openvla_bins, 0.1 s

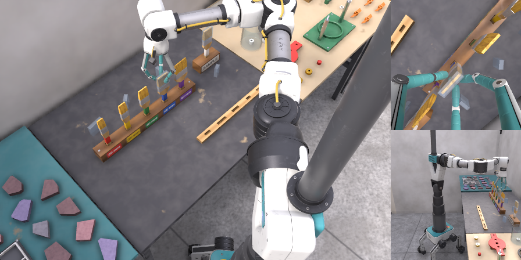R -128 -191 1309, 0 54 84, -83 -47 30, 19, tips 0 -23 199, 8 8 200, -11 6 197. Base. Camera 1188, 0 -54 -84

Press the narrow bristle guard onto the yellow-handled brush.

128 128 128 128 128 128 50 128 129 128 128 128 128 128 128 128 128 128 128
